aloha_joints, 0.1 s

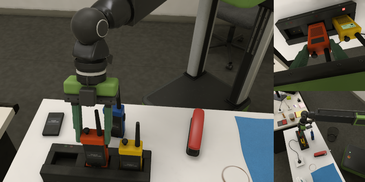R joints -17 307 10 -72 -29, 904 310 950, 25 25 -93, -71 71 0, 56. Torso joints 689. Camera 1072 664 1453, -47 -56 -68, -76 64 1
[-0.301, 0.307, 0.179, -1.249, -0.513, 0.51, 0.689]

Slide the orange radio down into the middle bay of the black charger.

[-0.301, 0.307, 0.178, -1.249, -0.512, 0.42, 0.683]
